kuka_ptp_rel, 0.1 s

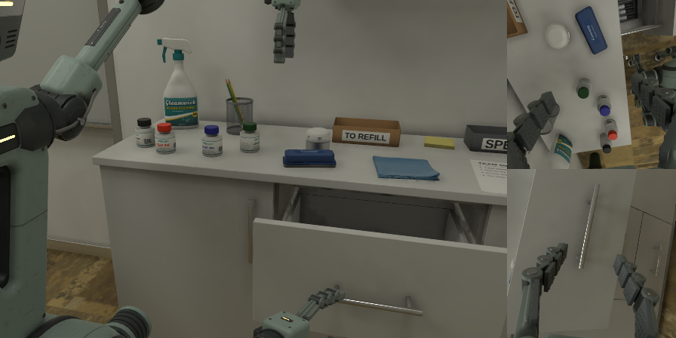R joints 64 30 -92 89 -134 0 -77, 635 118 92, 45 86 -25, 0 -28 -96, 71. L joints -13 132 18 67 128 -106 -6, 469 519 469, -1 -1 -100, 0 -100 1, 107. Torso joints 205. Camera 646 -466 577, -23 91 -36, 97 25 0

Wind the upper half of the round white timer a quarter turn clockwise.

R: PTP_REL {A1 -0.36, A2 1.05, A3 0.40, A4 0.99, A5 -0.02, A6 0.00, A7 -0.14}
R: GRIP(104.3)
L: PTP_REL {A1 -4.20, A2 0.27, A3 0.67, A4 -3.86, A5 0.02, A6 1.19, A7 -2.48}
L: GRIP(101.9)
